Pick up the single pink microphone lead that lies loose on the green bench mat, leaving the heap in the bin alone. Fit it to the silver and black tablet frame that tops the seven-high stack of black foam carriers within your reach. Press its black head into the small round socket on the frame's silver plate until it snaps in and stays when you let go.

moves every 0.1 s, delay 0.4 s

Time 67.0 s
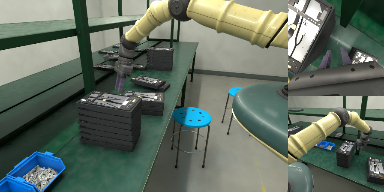C525 R467590457475596488457500590031e531495414

R499540499
R498539498
R498537498
R499531498
R499522498
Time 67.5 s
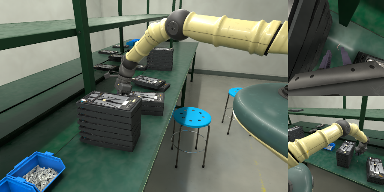C525 R464614456471595488463500593031e528514417

R500511499
hold
hold
hold
hold
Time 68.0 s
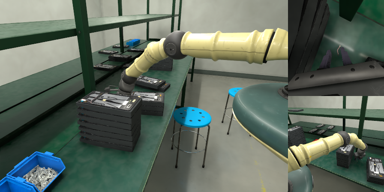C525 R464628455471595488463500593031e528527417

R500501500501500499484
R500503501501500498500
R499505502501500497500
R500506502501500497500
R500505501501500497500
R500504500
